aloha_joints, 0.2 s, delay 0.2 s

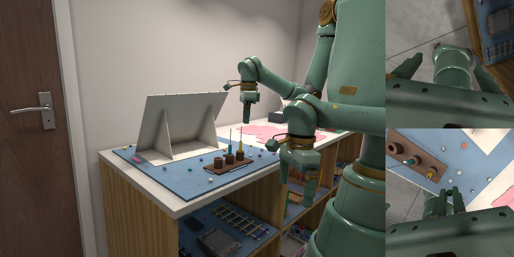R joints 6 6 -1 114 116 161 -58, 353 -260 968, 1 0 -100, -16 -99 0, 13. L joints 5 0 -27 91 40 -115 65, 334 100 848, 0 0 -100, 0 -100 0, 110. Torso joints 494. Base. Camera 657 617 1142, -9 -97 -23, -100 10 0
[0.091, 0.004, -0.470, 1.591, 0.700, -2.014, 1.140, 1.00, 0.105, 0.109, -0.022, 1.987, 2.019, 2.805, -1.017, 0.12, 0.494, 0.000, 0.000, 0.000]

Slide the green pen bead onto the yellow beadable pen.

[0.092, 0.006, -0.471, 1.587, 0.699, -2.009, 1.139, 1.00, 0.239, 0.200, -0.231, 1.909, 2.149, 2.825, -0.753, 0.10, 0.494, 0.000, 0.000, 0.000]
